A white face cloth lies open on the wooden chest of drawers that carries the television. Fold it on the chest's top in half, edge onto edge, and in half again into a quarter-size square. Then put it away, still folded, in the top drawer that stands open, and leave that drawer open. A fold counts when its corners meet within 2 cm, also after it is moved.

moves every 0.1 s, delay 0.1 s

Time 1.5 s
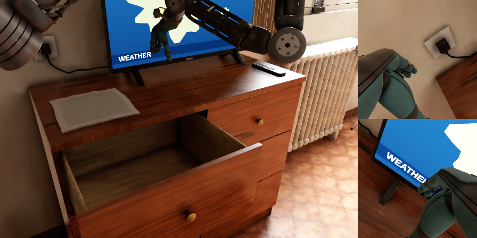C528 R486572509501600499447501585096t515488623i521606624m504606625r487607622e579551456 L375549476500600500553501415096t515512623i521394624m504394625r487393622e425525377

hold
Lm500502500
Li498500500m500519499r500511501
Li496500500m500544485r500542494
Li495500500m502555462r502563467
Lm502541456r503551448
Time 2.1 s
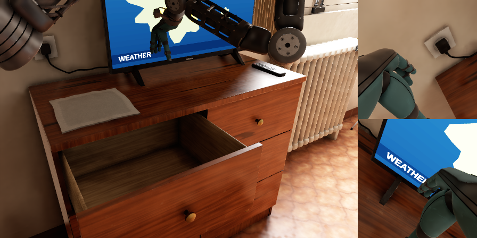C528 R486572509501600499447501585096t515488623i521606624m504606625r487607622e579551456 L375549476500600500553501415080t515512623i517394624m504439609r488437614e425525377

Li498500500m502518469r503524456
Lr501504478
Lm500501494r500501493
Lm500500495r500499495
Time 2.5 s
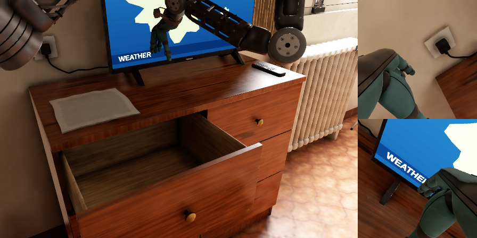C528 R486572509501600499447501585096t515488623i521606624m504606625r487607622e579551456 L375549476499600500553501415071t515512623i516395624m506457578r490461569e425525377

Rm500498500 Lr500499497
Ri498500500m500481499r500489501
Ri496500500m500456485r500458494
Ri495500500m502445462r502437467
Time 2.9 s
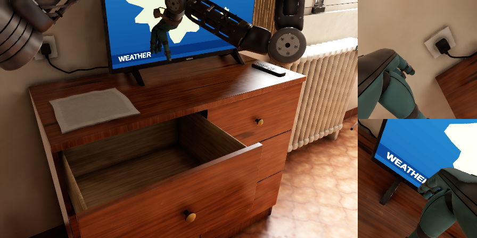C528 R486572509501600499447501585092t515488623i519606624m504584623r487590622e579551456 L375549476500600500553501415072t515512623i516394624m506456574r490460566e425525377

Rm502459456r503449447
Ri498500500m502482469r502477457
Rr501496479
Rm500499494r500499493
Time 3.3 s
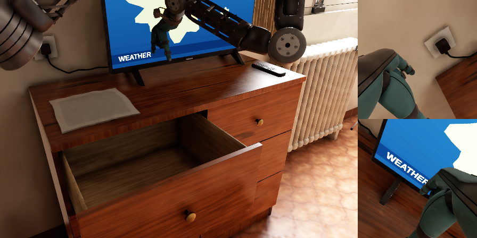C528 R486572509501600499447501585072t515488623i516605624m506544579r490540571e579551456 L375549476500600500553501415072t515512623i516394624m506456574r490460566e425525377

Rm500500495r500500495
hold
R500501500r500501498e501497500 L500501500e501498500
Re503493500 Le502495500
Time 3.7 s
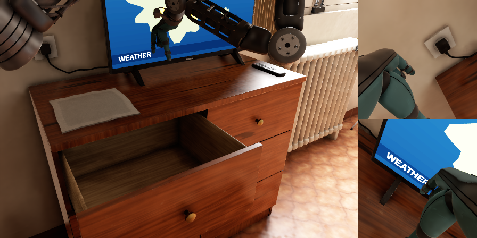C528 R486572509501600499447501585072t515488623i516605624m506544574r490540566e579551456 L375549476499600500553501415072t515512623i516394624m506456574r490460566e426525377

Re504490501 Le504493499
Re505488501 Le504491499
Re505485501 Le505489499
R500501500e506483502 Le506487499
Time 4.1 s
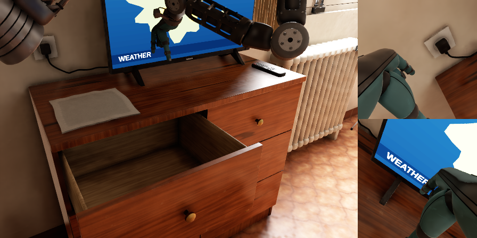C528 R486572509501600499447501585072t515488623i516605624m506544574r490540566e581546456 L375549476500600500553501415072t515512623i516394624m506456574r490460566e427521377

Re506481502 Le506485500
Re506480502 Le506484500
Re505479502 Le507484500
Re505479502 Le507484500
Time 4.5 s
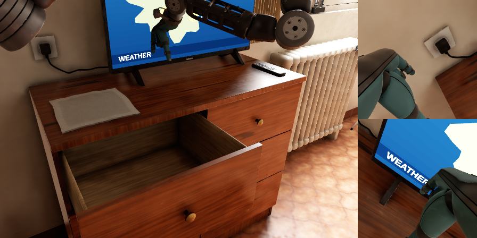C528 R486572509501600499447501585072t515488623i516605624m506544574r490540566e583537457 L374549476500600500553501415072t515512623i516394624m506456574r490460566e430514377

R499500500e504479502 Le506484500
Re503479503 Le506484501
Re503479503 Le506483501
Re503480503 L501500500e505484501
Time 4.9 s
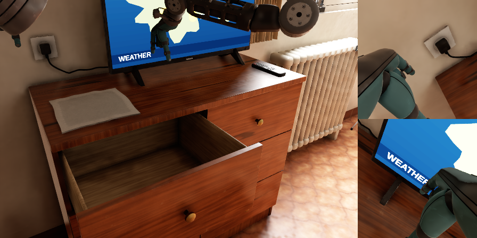C528 R486572509501600499447501585072t515488623i516605624m506544574r490540566e585529458 L374549476500600500553501415072t515512623i516394624m506456574r490460566e432508377

Re502483502 Le504486501
Re502485502 Le504489501
R500499500e501488502 L500499500e503491501
Re501491501 Le502492501
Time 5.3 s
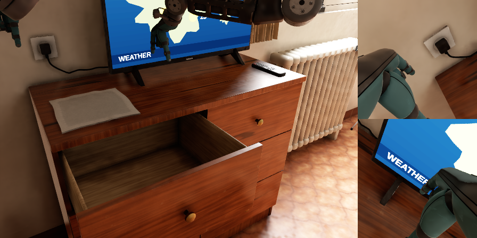C528 R486572509501600499447501585072t515488623i516605624m506544574r490540566e585522459 L375549476500600500553501415072t515512623i516394624m506456574r490460566e434502378

hold
hold
hold
hold
hold
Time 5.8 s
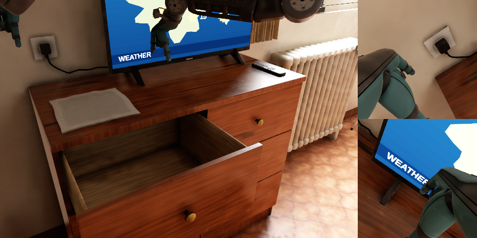C528 R486572509501600499447501585072t515488623i516605624m506544574r490540566e585521459 L375549476500600500553501415072t515512623i516394624m506456574r490460566e434501378

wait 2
L501499499 B500501499
R501499501500499500500 B500502498
L501500498500499500500 B500503497
R501500501 L502500497 B500504496
R502500501500499500500 L503500497500499500500 B500505495
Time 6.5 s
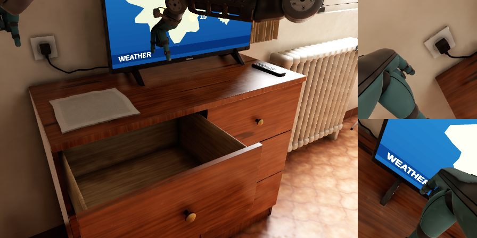C528 R486572509501600499447501585072t515488623i516605624m506544574r490540566e585521458 L375549476500600500553501415072t515512623i516394624m506456574r490460566e433501377

R502500501 L503500496500499500500 B500505494
R503500501500498500500 L504500496500499500500 B500506494
R503500501 L505500496500498500500 B500507493
R503500501500498500500 L505500495500498500500 B500508492
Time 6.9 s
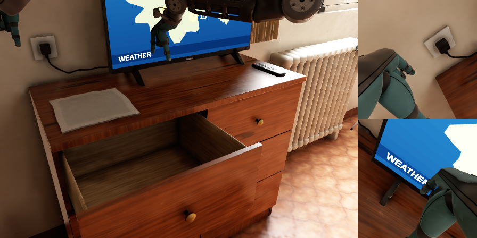C528 R486572509501600499446501584072t515488623i516605624m506544574r490540566e585521457 L375549476499600500553501415072t515512623i516394624m506456574r490460566e432502376

R503500502 L505500495500498500500 B500509490
R504500502500498500500 L506500494500498500500 B500510490
R503500502500498500500 L507499494500498500500 B500511489
R503500502500497500500 L507499493500498500500 B500512489
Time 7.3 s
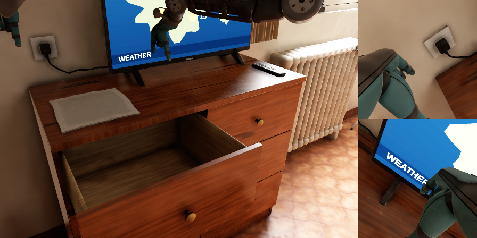C528 R486572509501600499447501585072t515488623i516605624m506544574r490540566e584521454 L375549476499600501554501416072t515512623i516394624m506456574r490460566e429502375

R504500503 L507500493500497500500 B499512488
R505500504500497500500 L507500493500497500500 B499512487
R505500503500497500500 L508501493500497500500 B500513486
R504499505500497500500 L508500494500497500500 B499514485
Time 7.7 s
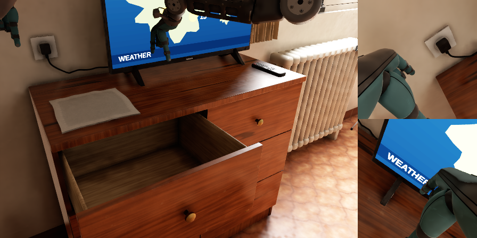C528 R486572508501600499446501584072t515488623i516605624m506544574r490540566e582522451 L375549476499600500554501416072t515512623i516394624m506456574r490460566e426503373

R504500504500497500500 L507499492500497500500 B498515485
R506500503500497500500 L509500491500497500500 B499515485
R504499505500497500500 L509500493500497500500 B499516485
R504499506500497500500 L509500493500497500500 B498516484
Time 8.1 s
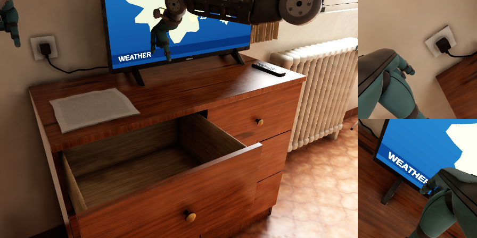C528 R486572509500600499447501585072t515488623i516605624m506544574r490540566e580522447 L374549476499600501554501416072t515512623i516394624m506456574r490460566e423503371

R505501504500497500500 L509500491500497500500 B498516483
R505500506500496500500 L509500492500497500500 B498517483
R505500507500496500500 L509499494500496500500 B498517483
R505500505500497500500 L509500492499496500500 B497517482
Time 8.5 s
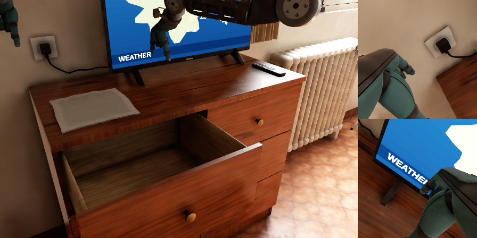C528 R486571509500600499446501584072t515488623i516605624m506544574r490540566e578522443 L374549476499600501554501416072t515512623i516394624m506456574r490460566e419504369

R505500506500497500500 L509500492500497500500 B497517482
R506500507500496500500 L510500492500497500500 B497518482
R504500507500496500500 L509499493500496500500 B497518482
R504500507500496500500 L510500493500496499500 B496518482
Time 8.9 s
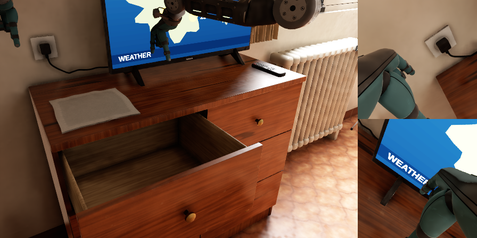C528 R486572509500600499446501584072t515488623i516605624m506544574r490540566e575522439 L374549476499600501553501416072t515512623i516394624m506456574r490460566e415504368

R505500507500496500500 L509500494500496500500 B496518482
R504500507500496500500 L508500494500496500500 B496518482
R504500508501497500500 L508500494500497500500 B495517482
R504500508500497500500 L509500493500497500500 B495517482
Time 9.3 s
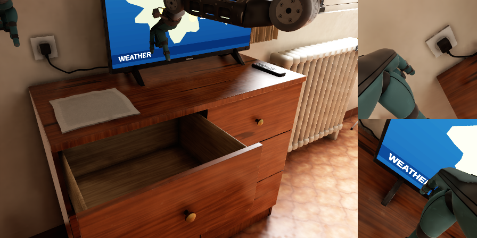C528 R485572509500600499446501584072t515488623i516605624m506544574r490540566e572522435 L374549476499600501554501416072t515512623i516394624m506456574r490460566e410505366

R505501507500496500500 L509501493500496500500 B496517482
R503500509500496500500 L508500496500496500500 B495517482
R503500508500497500500 L508500495500497500500 B495516483
R504500506500497499500 L508500494500497500500 B495516483
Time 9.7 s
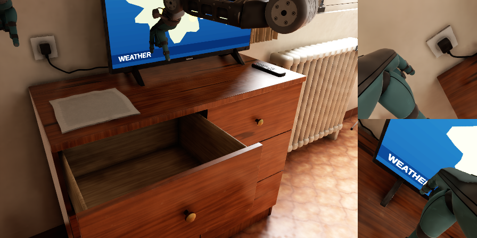C528 R485572508500600499446501584072t515488623i516605624m506544574r490540566e569522431 L374549476499600501554501416072t515512623i516394624m506456574r490460566e406505365

R503499509500497500500 L506499497500497500500 B495515484
R503500508500497500500 L507500496500497500500 B494515484
R503501508500497500500 L507500495500497500500 B495514485
R502501507500497500500 L506500495500497500500 B495514485
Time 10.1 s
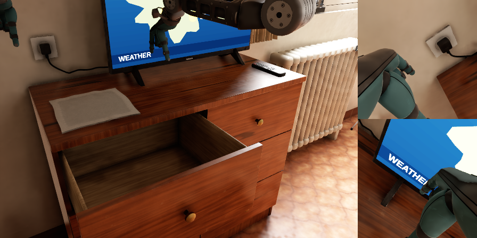C528 R485572508501600499447501585072t515488623i516605624m506544574r490540566e565522428 L374549475499600501554501416072t515512623i516394624m506456574r490460566e403505364

R502499509500497500500 L506500497500497500500 B495513485
R503500507500497500500 L506500496500497500500 B495513486
R502500507500497500500 L505500497500497500500 B495512487
R502500507500497500500 L504500498500498500500 B495511488
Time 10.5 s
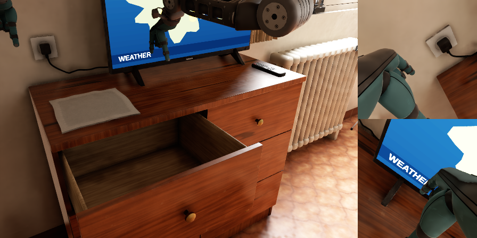C528 R485572508501600499447501584072t515488623i516605624m506544574r490540566e563522425 L374549475499600501554501416072t515512623i516394624m506456574r490460566e400506364

R502500506500498500500 L505500497500498500500 B495511488
R502500506500498500500 L505500498500498500500 B495510489
R501500506500498500500 L504500498500498500500 B496509489
R501500505500498500500 L503500498500498500500 B497508490
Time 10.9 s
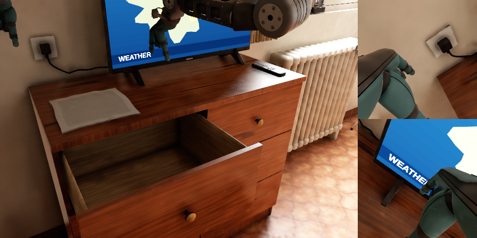C528 R485572508501600499446501584072t515488623i516605624m506544574r490540566e560522423 L374549475499600501554501416072t515512623i515394624m506456574r490460566e397506363

R500499506500498500500 L503500499500498500500 B496508491
R501500504500498500500 L503500498499498500500 B496507493
R501501503 L503500498 B497506493
R501500504500499500500 L502500500500499500500 B498505494
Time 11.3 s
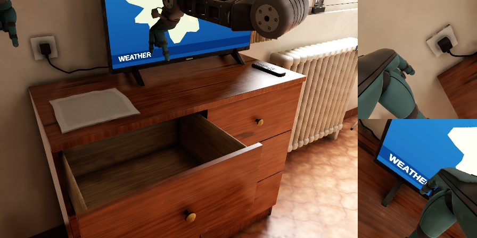C528 R485572508500600499446501584072t515488623i516605624m506544574r490540566e558522421 L373549475499600500554500416072t515512623i516394624m506456574r490460566e395506363

R501500503500499500500 L502500499 B498505495
R501500502 L501500499500499500500 B498504496
R500500502500499500500 B498503497
L501500500 B499502497
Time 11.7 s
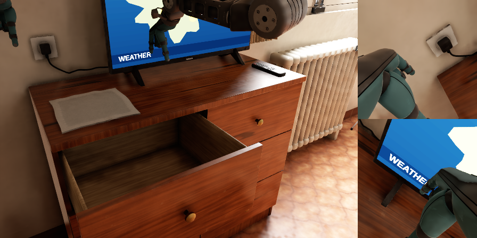C528 R485572508500600499447501585072t515488623i516605624m506544574r490540566e557522421 L373549475499600500554501416072t515512623i516394624m506456574r490460566e394506363

hold
hold
hold
R499500493t500508502i500493502 L508504495500504500500t500492502i500507502e492491492
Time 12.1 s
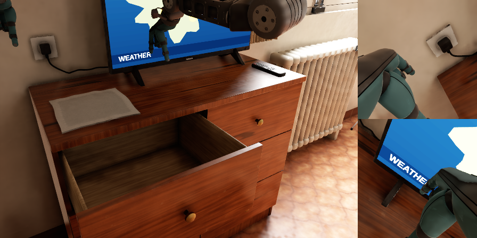C528 R485572508501600499446501584072t515488623i516605624m506544574r490540566e557522420 L373549476499600500553501415072t515512623i516394624m506456574r490460566e393506363

R496500484500499500500t500512501i500489501 L517509489500508500500t500488501i500511501e490483484
R493501473500498500500t500511501i500488501 L526515481500513500500t500489501i500512501
R493501468500497500500t500511500i500488500 L533519478500516499500t500489500i500512500
R492501463500497500500t500511500i500488500 L537521477500519499500t500489500i500512500
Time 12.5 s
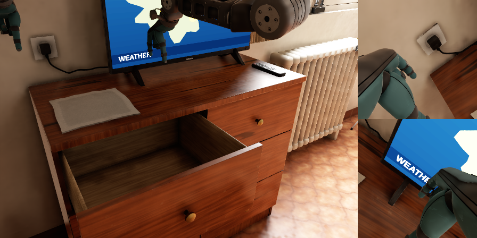C528 R483572501501600499445501583054t515500625i516593625m506544574r490540566e558521414 L381553470499600500541501409053t515500625i516407625m506456574r490460566e390498355

R491501460500497500500t500512500i500488500 L538521476500519500500t500488500i500512500
R491500459500497501500t500511500i500489500 L537520475500519500500t500489500i500511500
R492500459500497500500t500509500i500495500 L537520475500519499500t500491500i500505500
R491501460500497500500t500502500i500496500 L534519475500519499500t500497500i500504500e479480493
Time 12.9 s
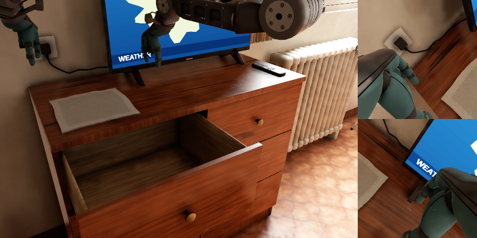C528 R479572484500600499441501581033t515513625i516578625m506544574r490540566e561518402 L397562460499600500515500401033t515487625i516422625m506456574r490460566e387488349

R490501462t500502500 L530516474500517499500t500498500e477481496
R493501471500498500500i500497500 L521510477i500503500
R496500481t500507499i500491499m500500498r500500498 L513507482499500500500t500493499i500509499m500500498r500500498e495489496
R498500488500499500500t500502500i500498500m501500500r501500500 L509505486499495500500t500499500i499500500m501500500r499500500e466489509
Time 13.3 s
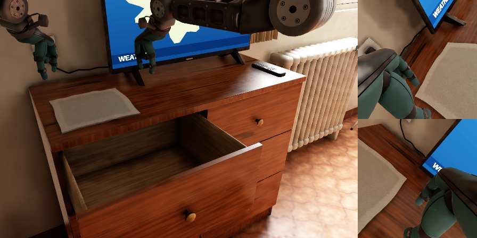C528 R476572470500600500438500579028t515516625i516575625m506544574r490540566e561515394 L408568450500600500497500400028t515484625i516425625m506456574r490460566e383482346

R497500489i500503500m500500501r500500501 L507503486500495500500m500500501r500500501e452489517
R496501488500499500500t500498500r500500501 L506503485500495500500r500500501e463491514
R498500487500499500500i499503500 L509504485500494499500i500498500e479495510
R498500485500499500500 L510504479500492499500e479494511
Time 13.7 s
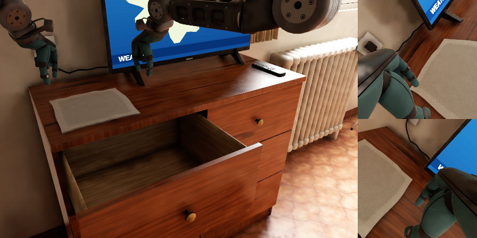C528 R475572465500600500437500578027t515518624i516576625m506544574r490540566e561514391 L411569444500600500504500400027t515483625i515424625m506456574r490460566e368478352

R495501477500498500500 L512505466500488500500e476492513
R493501472500498500500 L514505455500485500500e482493510
R494500473500498500500 L515504457500485500500e493497504
R495500479 L512504464500488500500e500500500
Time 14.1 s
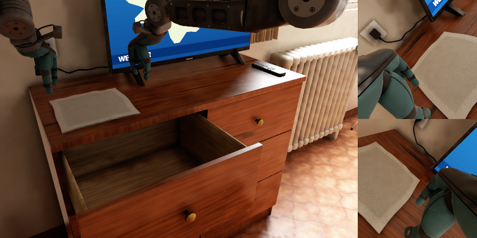C528 R473573455500600500436500577028t515517624i515576625m506544575r490540566e562511384 L417571429500600500521500402027t515483625i515424625m506456575r490460566e361476355

R497500485500499500500 L509503475500491500500e500502501
R498500490 L506502484500494500500e499503502
R499500495500499500500 L502501493
hold
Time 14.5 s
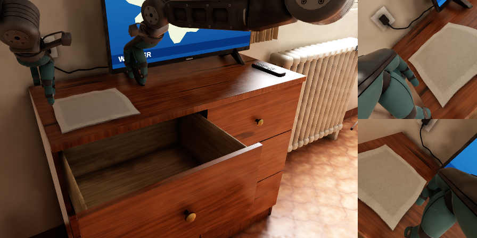C528 R472572449500600500435500576028t515517624i515576625m506544575r490540566e562509382 L420572420500600501533501405027t515483625i515424625m506456575r490460566e361476356

hold
hold
hold
R498511501499500500500 L502510504499500499500e500511507
R495524501499500499500 L504522507498500499500e499522515
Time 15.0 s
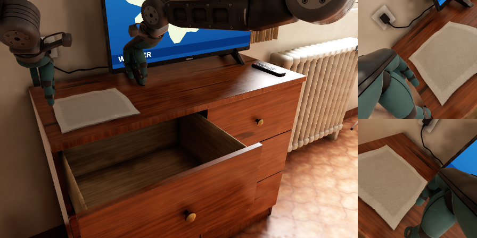C528 R471573449500600500434500575028t515517624i515576625m506544575r490540566e562510382 L420573420500600500533500405027t515483625i515424625m506456575r490460566e361478357

R493534503498500498500 L505532511497500499500e500531522
R492539502498500498500 L506537511497500499500e505531520
R493540502498500499500 L505537511498500499500e511527513
R495536500498500499500 L505534508498500499500e513521507
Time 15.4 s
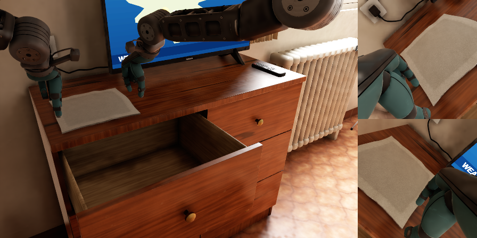C528 R469587450503600497434504575028t515517624i515576625m506544575r490540566e556514385 L422587424501600497533497406027t515483625i515424625m506456575r490460566e363490364

R497527500 L503526504
R499518501 L501518502
R500510500 L500509500
hold
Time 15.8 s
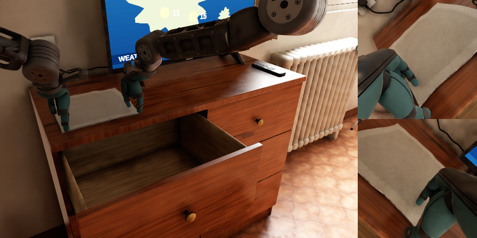C528 R468598450503600496434505575028t515517624i515576625m506544575r490540566e553516387 L423597426502600495533495406027t515483625i515424625m506456575r490460566e366494365

hold
hold
R500501500 L500501500
R500504500 L500504500
R500505500 L500505500
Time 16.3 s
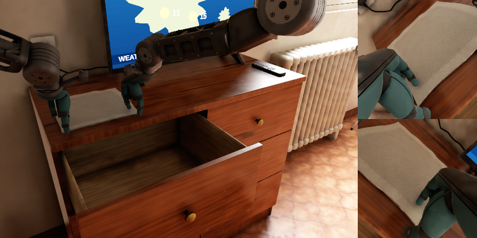C528 R468598450503600496434505575028t515517624i515576625m506544575r490540566e552516387 L423597426502600495533495406027t515483625i515424625m506456575r490460566e367495365

R500505500 L500504500
R500504500 L500503499
R500503500 L500502499
L500502500
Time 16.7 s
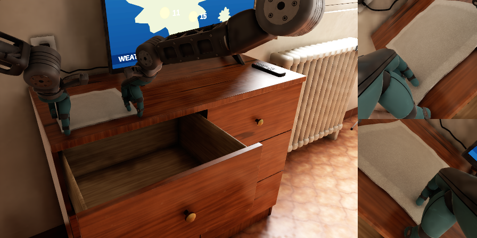C528 R468600450503600496434505575027t515517624i515576625m506544575r490540566e552516388 L423599426502600495533495406027t515483625i515423625m506456575r490460566e367495365

L500501500
hold
hold
hold
R501502495i501501500 L501501495
